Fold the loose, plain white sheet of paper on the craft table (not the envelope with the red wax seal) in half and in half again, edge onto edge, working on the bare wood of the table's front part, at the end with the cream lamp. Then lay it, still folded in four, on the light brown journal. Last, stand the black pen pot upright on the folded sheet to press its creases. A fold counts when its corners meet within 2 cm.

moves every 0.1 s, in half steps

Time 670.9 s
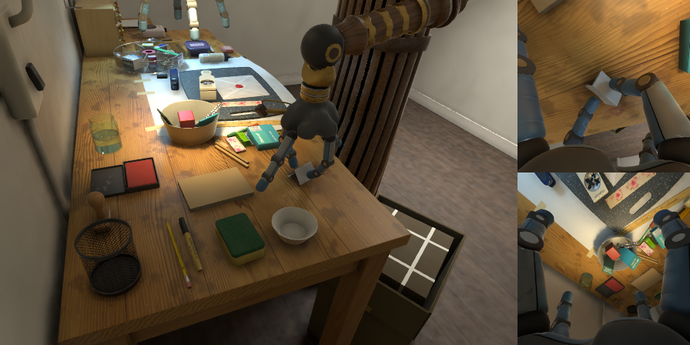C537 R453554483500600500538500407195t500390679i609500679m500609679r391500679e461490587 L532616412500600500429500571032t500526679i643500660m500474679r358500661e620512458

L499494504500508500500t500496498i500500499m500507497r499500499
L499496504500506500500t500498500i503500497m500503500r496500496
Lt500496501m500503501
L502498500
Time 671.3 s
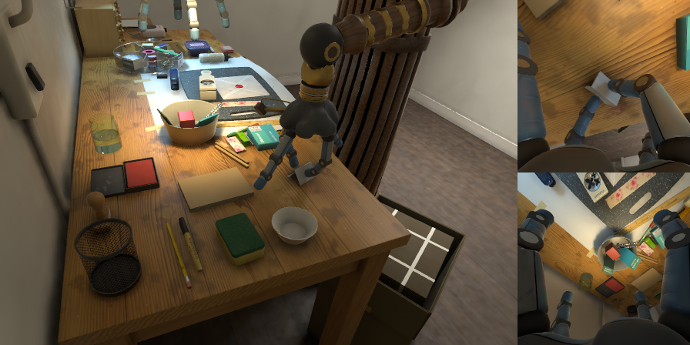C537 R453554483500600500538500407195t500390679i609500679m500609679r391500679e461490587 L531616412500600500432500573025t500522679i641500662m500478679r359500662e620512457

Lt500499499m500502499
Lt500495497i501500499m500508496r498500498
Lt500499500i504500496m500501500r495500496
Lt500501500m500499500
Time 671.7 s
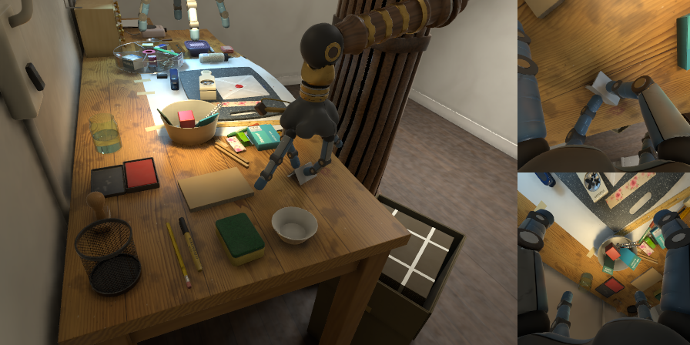C537 R453554483500600500538500407195t500390679i609500679m500609679r391500679e461490587 L532616412500600500432500573017t500519678i641500662m500482677r359500662e620512457

Lt500499499i503500497m500502499r497500497
Lt500498501i505500495m500501501r496500496
Lt500499500i505500496m500501500r498500498
Lt500498499i502500498m500504498r499500499
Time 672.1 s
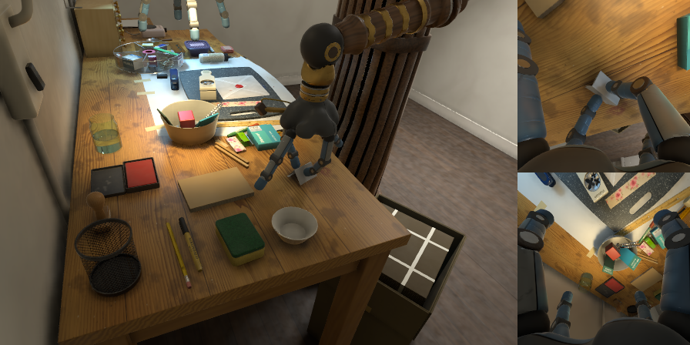C537 R453554483500600500538500407195t500390679i609500679m500609679r391500679e461490587 L532616412500600500432500573016t500519678i641500662m500483678r359500662e620512457

Lt500499501i506500495m500501501r495500496
Lt500500501i504500496m501500500
L502496502t500498499i502500498m500503499r498500498
Lt500497500i504500496m500501501r496500497
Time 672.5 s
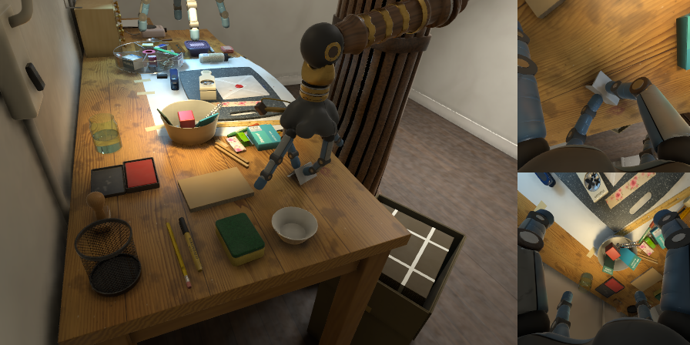C537 R453554483500600500538500407195t500390679i609500679m500609679r391500679e461490587 L532615412500600500432500573012t500517678i641500662m500485677r358500661e620512457

Lt500498499i503500497m500502499r498500498
Lt500500501i506500495m500498502r495500496
Lt500499500m500501500r497500497
Lt500497499i501500499m500505498r501500500
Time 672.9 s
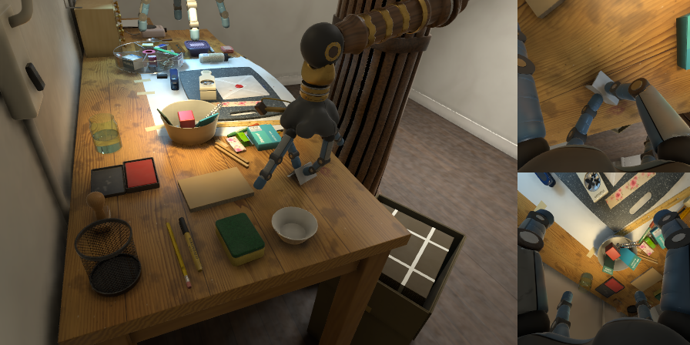C537 R453554483500600500538500407195t500390679i609500679m500609679r391500679e461490587 L532615412500600500432500573011t500515678i644500660m500485678r355500659e620512457

Lt500497501i503500497m500503501r498500498
L500496502t500499499i501500499m500502499r499500500
Lt500497499i499500501m500504498r505500505
Lt500495498i496500504m500506497
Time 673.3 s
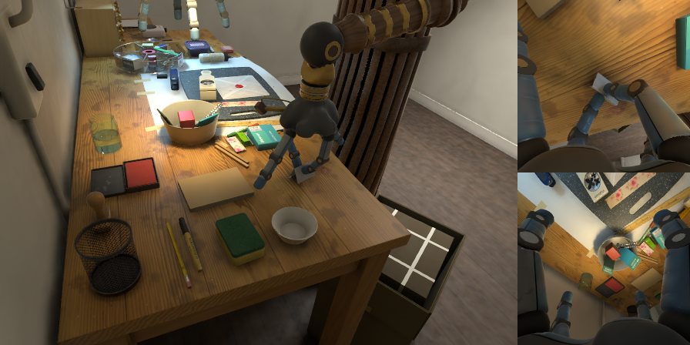C537 R453554483500600500538500407195t500390679i609500679m500609679r391500679e461490587 L531615412500600500432500573003t500512677i641500662m500489677r357500661e620512457

L502498502i494500505r510500508
Li494500505r506500505
Li494500505m500504498r504500503
Li496500503r501500501
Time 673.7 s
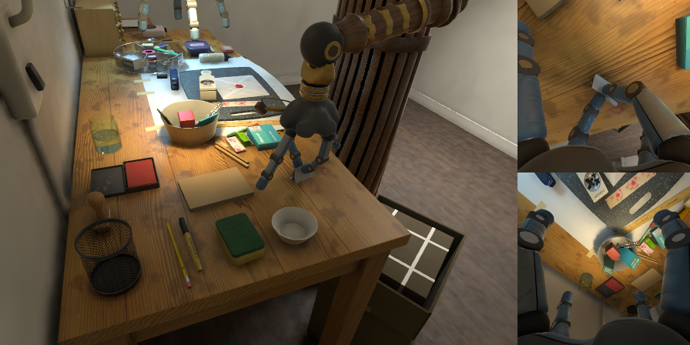C537 R453554483500600500538500407195t500390679i609500679m500609679r391500679e461490587 L531615412500600500432500573000t500510677i634500668m500490677r367500668e620512457

Lr501500501
hold
hold
L502494502510502510500t500497498m500506497
L501490504522502521500t500495497i499500501m500508496r501500501e516492493
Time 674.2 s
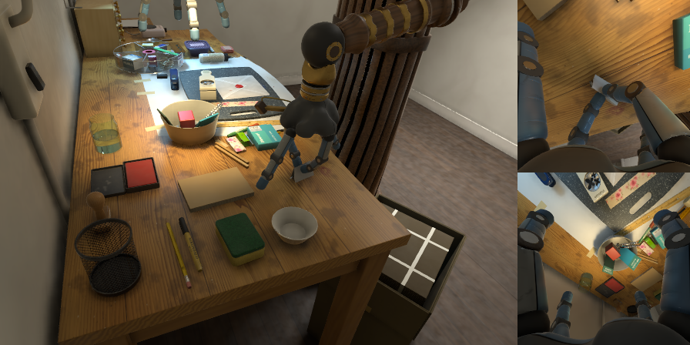C537 R453554483500600500538500407195t500390679i609500679m500609679r391500679e461490587 L531615413497600503433495574000t500510677i632500669m500491677r368500669e621512457

L503490503528500524500i498500501r502500501e514492493
L502490502528500524500r503500502e507496497
L500494502527500526500i498500501e498500500
L497500503527498526500i496500503m500508496
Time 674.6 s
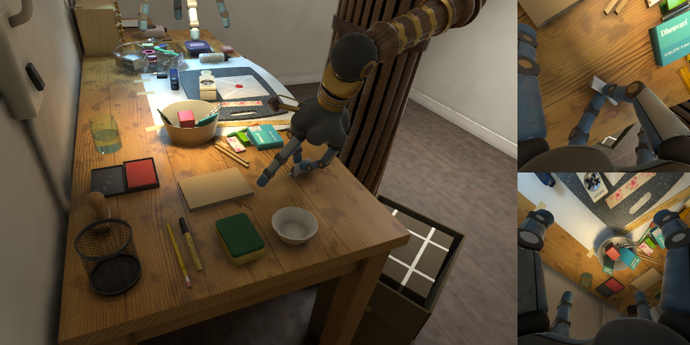C537 R453554483500600500538500407195t500390679i609500679m500609679r391500679e461489587 L531613413479595523436469570000t500510677i630500670m500491677r373500672e624510457

L497502505527498526500t500494497i494500503
L496502507527500526500i496500502
L497502505528500524500i499500500m500508495
L497504505526500524500i497500501
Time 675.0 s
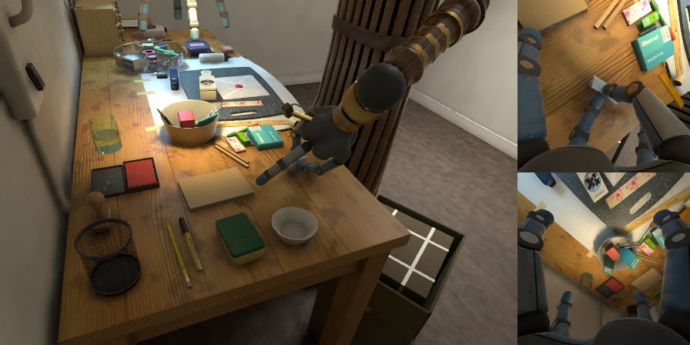C537 R453554483500600500538500407195t500390679i609500679m500609679r391500679e461489587 L529614415462582542444443561000t500511678i625500673m500492677r373500672e619512456

L497504505525500526500i495500502
L499504504524500523500i495500503
L504508499i495500502
L511512494498500498500i495500502
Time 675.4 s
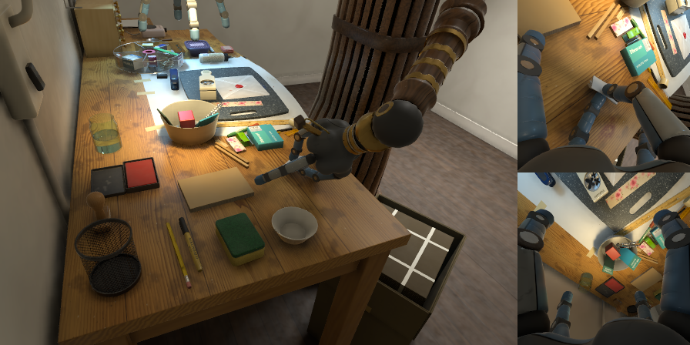C537 R453554483500600500538500407195t500390679i609500679m500609679r391500679e461489587 L529615415451568554454427550000t500511678i620500676m500492677r373500672e613512452

L512510492490498490500i497500501
L508504493484498486500i498500501
L507502497483500486500
L507502497483500486500e520496504
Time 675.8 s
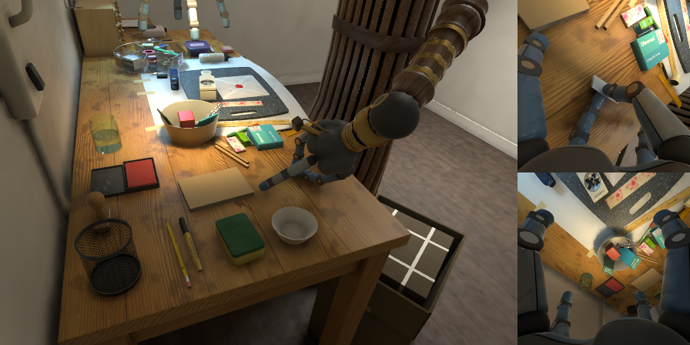C537 R453554483500600500538500407195t500390679i609500679m500609679r391500679e461489587 L531617413457577547448436557000t500510678i616500677m500492677r373500672e616512454

L505502497490500490500
hold
L502498502
hold
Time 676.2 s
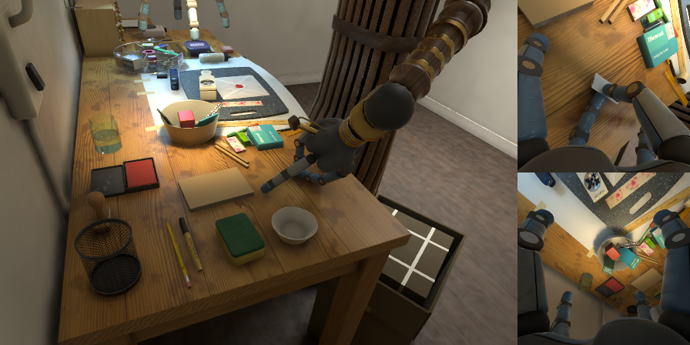C537 R453554483500600500538500407195t500390679i609500679m500609679r391500679e461489587 L531618413460581543445441559000t500510678i615500677m500492677r373500672e618511454

L502498502498500500500r497500498
L502498502491500492500t500496497i508500496m500505497r495500496
L502496502483500484500t500501500i519500490m500498500r491500493
L502494502479500481500t500504501i529500481m500494502r483500487
